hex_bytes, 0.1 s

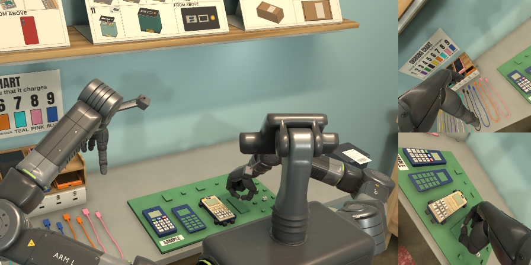R 183 813 1126, 15 99 -5, -78 14 61, 0, tips 18 37 106, 18 57 108, 7 44 67, -10 41 60, -22 40 55. L -214 561 916, 0 100 0, 49 0 -87, 96, tips 15 12 123, 21 -106 124, 4 -106 125, -13 -107 122, -28 -104 102. Base. Camera 864, 3 46 89, 100 -6 0

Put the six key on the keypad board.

8A681682082F80A95FFFE8008008008008008008008008008008008008008008007FA7FD803800800800000800800800800800800800800800800800800800800800800800800
